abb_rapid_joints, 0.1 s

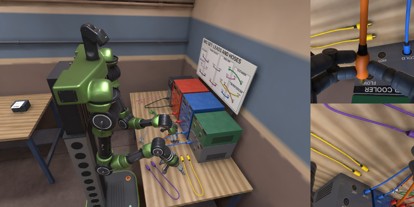R joints 14 -13 140 -4 -84 -148, 421 -275 182, 20 24 -95, -76 65 0, 126, tips 0 -75 146, 12 74 146, -12 74 147. L joints -42 14 107 -43 -105 -81, 521 -69 179, 37 -25 -90, 43 90 -7, 11, tips 0 14 129, 12 -15 131, -12 -13 131. Torso joints 631. Base. Camera 162 -841 1061, 19 80 -56, 98 -20 4
T_ROB_R: MoveAbsJ [14.1,-13.0,140.0,-4.1,-83.9,-148.2], vmax, fine, tool0;
T_ROB_R: g_MoveTo 126.1;
T_ROB_R: Set_thumb [0.0,-75.5,145.5];
T_ROB_R: Set_index [11.5,74.4,146.5];
T_ROB_R: Set_middle [-11.5,73.8,146.5];
T_ROB_L: MoveAbsJ [-42.3,14.3,107.1,-43.2,-104.5,-80.6], vmax, fine, tool0;
T_ROB_L: g_MoveTo 11.2;
T_ROB_L: Set_thumb [0.0,14.1,128.6];
T_ROB_L: Set_index [11.5,-15.2,130.7];
T_ROB_L: Set_middle [-11.5,-13.0,130.6];
Set_torso [631.0];
Set_base [0.0,0.0,0.0];

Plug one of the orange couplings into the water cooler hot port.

T_ROB_R: g_MoveTo 125.6;
T_ROB_R: Set_thumb [0.0,-75.4,145.6];
T_ROB_R: Set_index [11.5,74.3,146.5];
T_ROB_R: Set_middle [-11.5,73.7,146.6];
T_ROB_L: MoveAbsJ [-39.5,19.0,95.1,-40.7,-105.9,-75.8], vmax, fine, tool0;
T_ROB_L: g_MoveTo 0.0;
T_ROB_L: Set_thumb [0.0,9.1,125.6];
T_ROB_L: Set_index [11.5,-10.0,127.5];
T_ROB_L: Set_middle [-11.5,-7.0,127.6];
Set_base [0.0,-0.2,0.0];
